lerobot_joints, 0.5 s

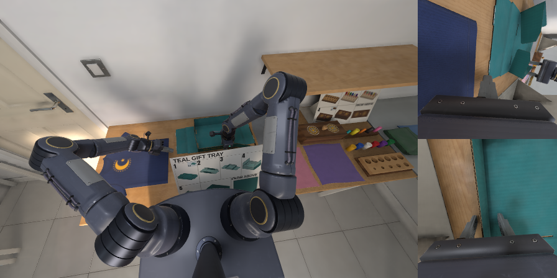R joints 1 57 -1 102 -40 25 -56, 455 -161 29, 0 7 -100, 100 2 0, 46. L joints 41 68 23 87 8 41 -35, 476 165 23, 2 -77 -64, 1 -64 77, 0. Torso joints 589. Base. Head -8 58. Camera 42 -9 809, 52 -7 -85, -14 -99 0
{"right_j1.pos": 1.4, "right_j2.pos": 57.2, "right_j3.pos": -0.7, "right_j4.pos": 102.4, "right_j5.pos": -39.6, "right_j6.pos": 24.8, "right_j7.pos": -56.3, "right_grip.pos": 42, "left_j1.pos": 40.8, "left_j2.pos": 68.3, "left_j3.pos": 23.1, "left_j4.pos": 87.0, "left_j5.pos": 7.6, "left_j6.pos": 41.1, "left_j7.pos": -34.6, "left_grip.pos": 0, "t1.pos": 589.4, "forward.pos": 0.0, "left.pos": 0.0, "turn_left.pos": 0.0, "pan.pos": -7.9, "tilt.pos": 57.9}

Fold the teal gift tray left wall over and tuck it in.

{"right_j1.pos": 1.5, "right_j2.pos": 57.4, "right_j3.pos": -0.6, "right_j4.pos": 101.9, "right_j5.pos": -39.3, "right_j6.pos": 25.2, "right_j7.pos": -56.2, "right_grip.pos": 5, "left_j1.pos": 40.8, "left_j2.pos": 68.3, "left_j3.pos": 23.1, "left_j4.pos": 86.9, "left_j5.pos": 7.6, "left_j6.pos": 41.1, "left_j7.pos": -34.6, "left_grip.pos": 0, "t1.pos": 589.4, "forward.pos": 0.0, "left.pos": 0.0, "turn_left.pos": 0.0, "pan.pos": -8.0, "tilt.pos": 57.9}
